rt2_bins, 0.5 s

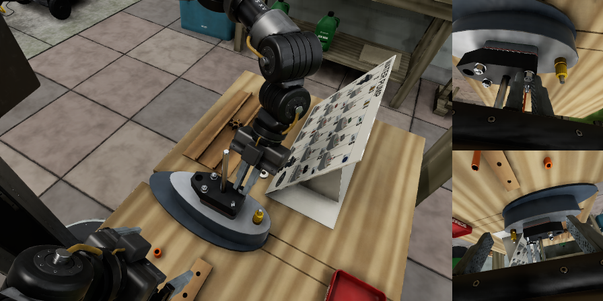R 466 -7 992, 17 56 -81, -96 29 0, 110. L 551 200 947, -15 -45 -88, 95 -32 0, 12. Base. Camera 602 -128 1468, -18 61 -77, 94 34 5

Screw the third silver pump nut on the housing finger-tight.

0 128 128 128 128 128 128 1 128 128 128 128 128 52 255 128 128 128
